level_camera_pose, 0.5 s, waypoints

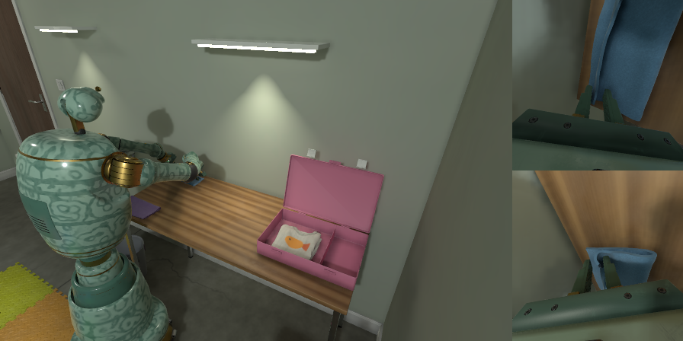R -350 850 1524, 4 84 55, -45 51 -74, 22. L -508 850 1615, 44 83 34, -44 53 -73, 21. Base. Camera 877, 0 47 89, 100 -1 0
R412712631504584555455551426022 L373713654544583534456553427021 B500500500

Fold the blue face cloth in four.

R411704629502584554460550423022 L374705654542584535460552425022
